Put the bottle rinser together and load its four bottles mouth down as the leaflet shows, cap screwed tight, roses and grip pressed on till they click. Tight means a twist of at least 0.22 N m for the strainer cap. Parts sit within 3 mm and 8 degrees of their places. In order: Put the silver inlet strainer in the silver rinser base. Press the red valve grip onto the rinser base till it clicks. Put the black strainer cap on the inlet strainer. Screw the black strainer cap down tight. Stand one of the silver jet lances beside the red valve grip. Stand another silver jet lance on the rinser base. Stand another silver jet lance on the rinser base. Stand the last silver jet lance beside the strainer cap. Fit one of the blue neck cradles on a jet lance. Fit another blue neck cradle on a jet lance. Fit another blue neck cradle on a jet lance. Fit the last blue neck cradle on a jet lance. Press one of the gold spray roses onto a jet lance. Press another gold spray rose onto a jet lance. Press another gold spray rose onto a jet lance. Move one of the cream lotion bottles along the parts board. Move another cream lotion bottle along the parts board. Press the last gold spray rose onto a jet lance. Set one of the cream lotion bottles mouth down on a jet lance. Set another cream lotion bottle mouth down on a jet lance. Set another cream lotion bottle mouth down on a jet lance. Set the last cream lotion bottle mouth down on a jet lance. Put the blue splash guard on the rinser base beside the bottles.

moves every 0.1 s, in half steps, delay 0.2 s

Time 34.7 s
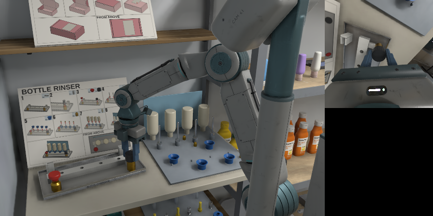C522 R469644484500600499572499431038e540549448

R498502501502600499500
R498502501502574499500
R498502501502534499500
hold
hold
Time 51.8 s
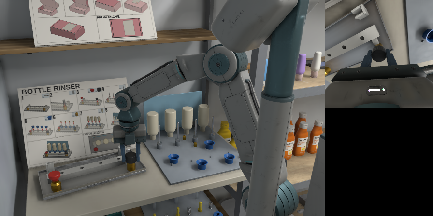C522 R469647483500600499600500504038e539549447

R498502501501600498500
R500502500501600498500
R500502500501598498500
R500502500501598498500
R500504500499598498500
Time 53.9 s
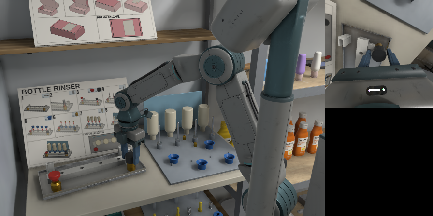C522 R469647483500600500581500442047e536548443

R500500500500388500500
R500500500500388500500
R500500500500388500500
R500500500500388500500
R500500500500390500500
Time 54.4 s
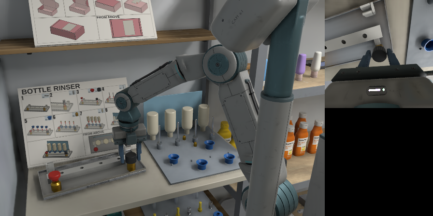C522 R469647483499600500592500539047e539549447

R500500500500390500500e516506527
R502500499500388500500
R501500502500388500500
R500500500500388500500
R500502500500388500500
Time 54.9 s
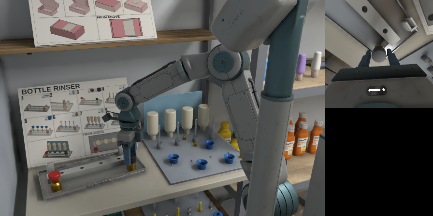C522 R469647483499600499515501599047e543550453

R500500500500388500500
R500500500500390500500
R500500500500390500500
R500500500500388500500
R500500500500388500500e519518538
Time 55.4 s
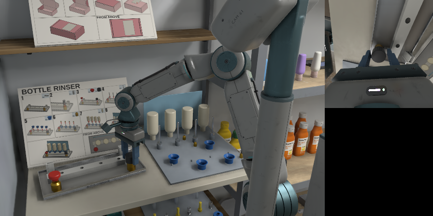C522 R469647483500600499424500565047e546552459

R500502500501388502500
R502502499500390500500
R501500498500390500500
R499500498500388500500
R500500500500388500500
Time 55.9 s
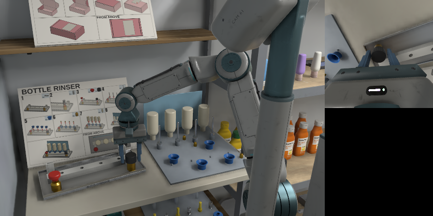C522 R469647483500600499405500469047e550557469

R500500500500388500500
R500500500500396500500e514536544
R501502502500434500500
hold
R499500498500496500500
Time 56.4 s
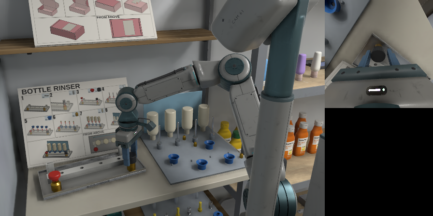C522 R469647483501600500471500404047e554565479

hold
R500500500
R500498500500502500460
R500498500500500500460
R499500498498500501461
